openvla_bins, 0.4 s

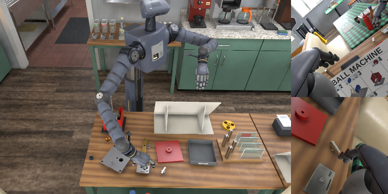R -15 392 1288, -1 75 66, 100 7 -7, 94, tips 15 -8 124, 24 101 126, 7 101 125, -10 40 66, -22 39 59. L 339 -85 1459, -9 90 44, 10 -43 90, 96, tips 15 12 123, 21 -106 124, 4 -106 125, -13 -107 122, -28 -104 102. Base. Camera 2000, 1 -76 -65

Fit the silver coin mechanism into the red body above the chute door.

127 145 142 128 128 128 248 128 128 128 128 128 128 128 128 128 128 128 128 128 128 128 128 128 128 128 128 128 255 128 128 128 128 128 128 128 128 128 128 128 128 128 128 128 128 128 128
